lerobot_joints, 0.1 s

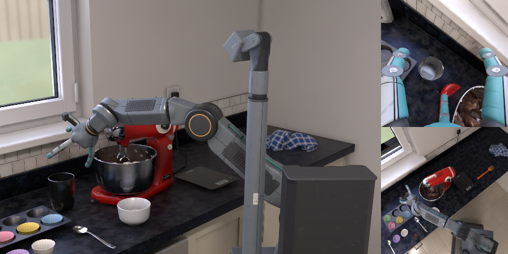R joints -71 44 53 -36 42 112, 382 734 223, 48 61 -63, 79 -62 0, 142, tips 0 -82 147, 71 41 147, -71 41 147. Torso joints 471. Camera -1340 380 773, 96 -3 -26, -3 -100 1
{"j1.pos": -70.8, "j2.pos": 43.9, "j3.pos": 52.8, "j4.pos": -36.1, "j5.pos": 42.5, "j6.pos": 112.0, "grip.pos": 100, "thumb_x.pos": 0.0, "thumb_y.pos": -81.9, "thumb_z.pos": 146.7, "index_x.pos": 70.8, "index_y.pos": 40.8, "index_z.pos": 146.7, "middle_x.pos": -70.8, "middle_y.pos": 40.8, "middle_z.pos": 146.7, "t1.pos": 470.6}

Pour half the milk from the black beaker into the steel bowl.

{"j1.pos": -70.8, "j2.pos": 44.0, "j3.pos": 53.2, "j4.pos": -36.3, "j5.pos": 42.0, "j6.pos": 112.4, "grip.pos": 100, "thumb_x.pos": 0.0, "thumb_y.pos": -81.8, "thumb_z.pos": 146.7, "index_x.pos": 70.7, "index_y.pos": 40.7, "index_z.pos": 146.8, "middle_x.pos": -70.7, "middle_y.pos": 40.7, "middle_z.pos": 146.8, "t1.pos": 447.0}
